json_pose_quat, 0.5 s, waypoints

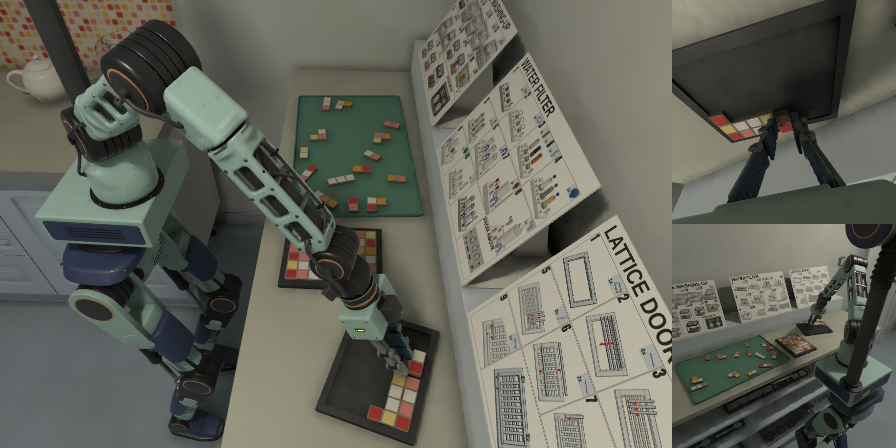R 613 -285 48, 45 -13 -88, 27 96 0, 24. Base. Camera 515 -697 835, -4 69 -73, 100 7 1
{"arm": {"position": [0.613, -0.285, 0.048], "rotation": [0.239, 0.132, 0.962, -0.033], "gripper": 0.024}, "base": [0.000, 0.000, 0.000]}

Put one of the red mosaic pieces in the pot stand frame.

{"arm": {"position": [0.614, -0.286, 0.043], "rotation": [0.234, 0.132, 0.963, -0.034], "gripper": 0.016}}
